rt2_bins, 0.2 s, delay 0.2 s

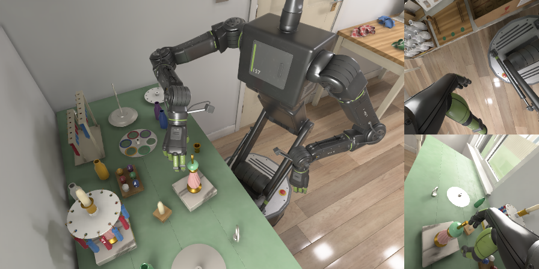R 525 -16 959, -1 1 -100, 78 63 0, 51, tips 15 14 124, 24 80 125, 6 80 125, -10 40 66, -21 40 59. L 85 269 698, -78 7 -62, -62 -19 76, 96, tips 15 12 123, 21 -106 124, 4 -106 125, -13 -107 122, -28 -104 102. Base. Camera 830 400 1630, -48 -49 -73, -71 70 -1

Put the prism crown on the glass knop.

0 129 127 129 128 128 128 118 128 128 128 128 128 128 128 128 128 128 128 128 128 128 128 128 128 128 128 128 128 0 128 128 128 128 128 128 128 128 128 128 128 128 128 128 128 128 128 128
